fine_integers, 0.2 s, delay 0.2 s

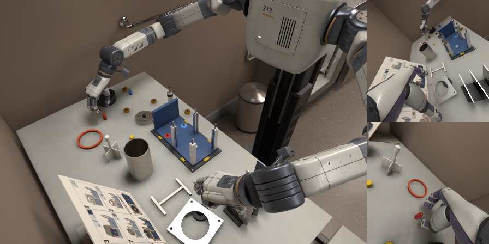R 627 -442 949, 7 0 -100, 99 11 7, 30, tips 15 24 124, 24 69 126, 6 69 125, -10 41 66, -21 39 59. L 646 227 1085, 0 0 -100, -17 99 0, 96, tips 15 12 123, 23 -106 124, 6 -106 125, -10 -41 66, -21 -39 60. Base. Camera 907 404 1678, -46 -53 -71, -73 68 -3
62651,-44239,94853,20597,23077,758,2988,1497,2432,12428,2364,6932,12553,599,6907,12537,-1009,4061,6603,-2137,3886,5920,64568,22660,108465,-2662,31296,-52,9600,1512,1230,12299,2321,-10556,12428,598,-10619,12530,-966,-4053,6633,-2149,-3881,5980,0,0,0

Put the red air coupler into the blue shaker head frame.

62693,-44331,92065,20595,23076,759,2984,1509,2418,12428,2362,6940,12552,597,6925,12543,-1024,4005,6602,-2113,3882,5901,64559,22650,108481,-2668,31294,-48,9600,1508,1197,12309,2258,-10566,12423,550,-10621,12529,-969,-4068,6629,-2137,-3879,5973,1,-4,0
